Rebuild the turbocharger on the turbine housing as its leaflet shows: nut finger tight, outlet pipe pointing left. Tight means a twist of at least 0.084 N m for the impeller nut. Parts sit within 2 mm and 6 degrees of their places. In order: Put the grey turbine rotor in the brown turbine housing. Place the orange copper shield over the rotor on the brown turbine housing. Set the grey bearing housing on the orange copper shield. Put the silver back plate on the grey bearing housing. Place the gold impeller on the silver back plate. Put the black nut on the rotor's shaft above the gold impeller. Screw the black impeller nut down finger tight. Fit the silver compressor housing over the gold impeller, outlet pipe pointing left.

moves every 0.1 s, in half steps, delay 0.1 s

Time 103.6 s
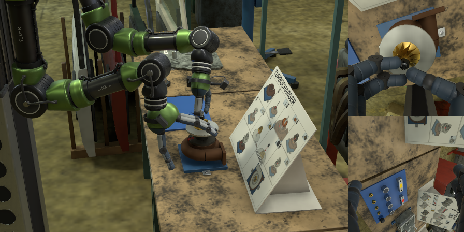C529 R508703579564576489576437514126t500425646i512574647m488574647e402672600 L517717651503600508475509404005t500511627i512484632m488492628e440666697

L498490501t500508502
Lt500504501i500499500
hold
Lm500499500
L498498501500498500500
L498502501500494500500t500499500i500501500
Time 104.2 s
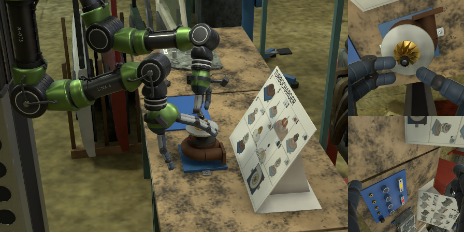C529 R508703579564576490576437514126t500425646i512574647m488574647e402672600 L517715651503600509475509404025t500522629i512479631m488480630e441666697

L498504501500488500500
L498512504500476500500m500501500
L499518503500468500500
L499522503500464500500
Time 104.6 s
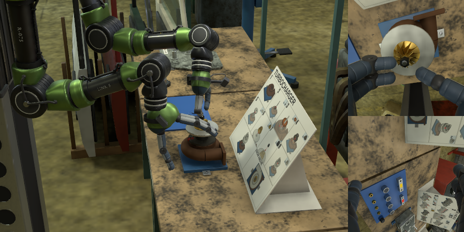C529 R508703579564576490576437514126t500425646i512574647m488574647e402672600 L517716651502600509480509402024t500521629i512480631m488479630e440666697

L499524503500468500500
L499520503500478500500
L499518503500488500500t500497500i500503500m500503500
L498512501500494500500t500496500i500505500m500504500
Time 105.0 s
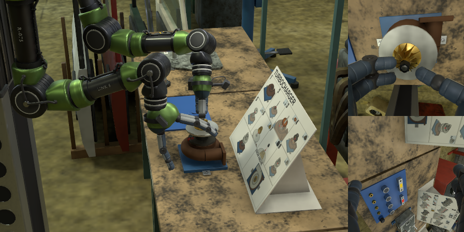C529 R508703579564576489576437514126t500425646i512574647m488574647e402672600 L517720651500600509498509400024t500521629i512480631m488480630e438667698

Lt500496500i500505500m500504500
Lt500496500i500505500m500504500
Lt500496500i500505500m500504500
Lt500496500i500505500m500504500
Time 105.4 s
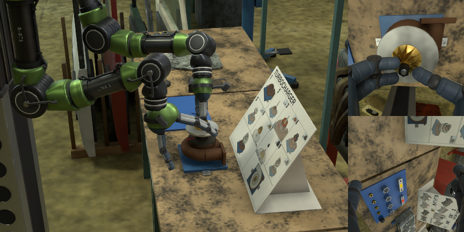C529 R508703579564576489576437514126t500425646i512574647m488574647e402672600 L517721651500600509500509400016t500517629i512484631m488484630e438667698

L499498503t500496501i500505500m500504501
Lt500496501i500505500m500504501
Lt500495500i500505500m500505500
Lt500500499i500500499m500506500
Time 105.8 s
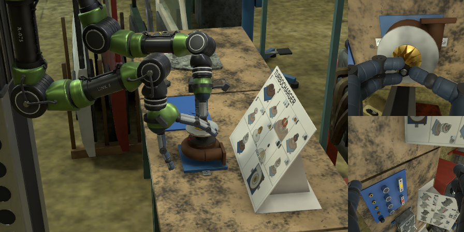C529 R508703579564576489576437514126t500425646i512574647m488574647e402672600 L517721651500600509500509400005t500512630i512490631m488489631e438667698

Lt500501499i500499499m500506499
L497500502500504500500t500494497i500504498m500503498
L498498501500510500500t500488493i500509496m500506495
L497498499500518500500t500487493i500509496m500506495
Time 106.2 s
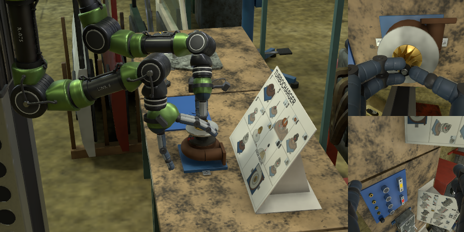C529 R508703579564576490576437514126t500425646i512574647m488574647e402672600 L517721651500600509500509400003t500512630i512491630m488492632e438667698

L498498501500528500500t500489493
L498498501499536498500i500509495
L498498501498542501500t500489493i500510494m500508494
L498498501498544501500t500488492i500512494m500509494
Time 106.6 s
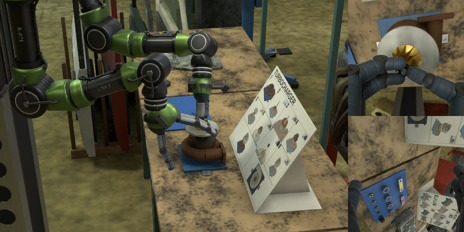C529 R508703579564576490576437514126t500425646i512574647m488574647e402672600 L517721651502600509487510401001t500510629i512491631m488492631e439666697

L498498501498544501500t500487491i500513492m500510493
L498498501500540500500i500514492
L498498501500494500500
hold
